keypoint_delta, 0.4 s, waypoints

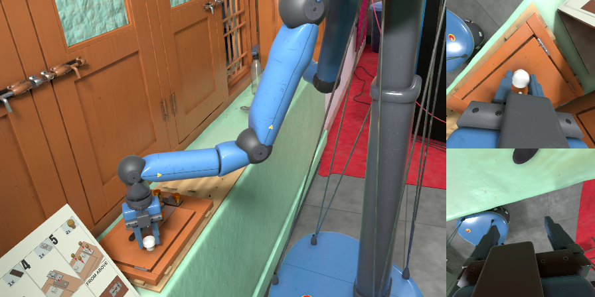R 235 658 1740, 0 100 0, 47 0 88, 94. L -269 718 854, 0 100 0, -96 0 -27, 34. Base. Camera 791, -4 47 88, 100 9 0

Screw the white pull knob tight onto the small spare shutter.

R499500500 L500503500537501528463501473 B500500500
